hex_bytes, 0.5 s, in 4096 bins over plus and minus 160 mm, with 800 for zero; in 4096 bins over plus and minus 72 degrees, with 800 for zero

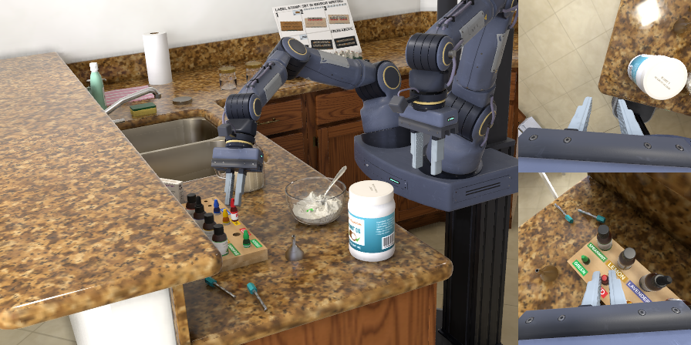R -104 619 1406, -16 82 -55, -96 1 29, 11. L 295 495 1237, 0 100 0, -55 0 83, 38. Base. Camera 732, -3 37 93, 100 7 0

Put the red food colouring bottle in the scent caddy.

7C67FC881800800800FEE800800800800800800A67800800800
